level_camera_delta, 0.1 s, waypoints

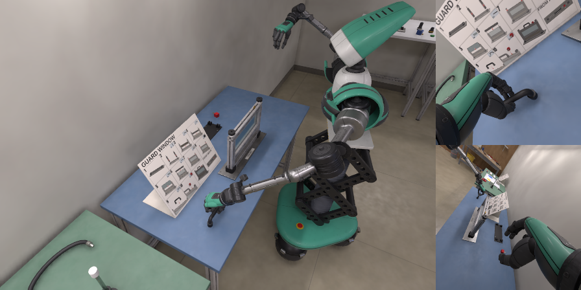R 343 578 1516, -19 97 -18, -69 -26 -67, 44, tips 15 17 124, 23 76 126, 6 76 125, -10 40 66, -21 39 60. L -22 982 707, 0 100 0, 88 0 -48, 11, tips 14 -32 124, 23 -57 125, 6 -58 125, -10 -40 63, -21 -39 57. Base. Camera 1791, -1 65 76, 100 1 0

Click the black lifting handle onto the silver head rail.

R500500500500500500501t499500500i500500500m500500500r500500500l500500500 L500478500500501499489t502481494i498511496m500508496r500500496l500499498 B500500500
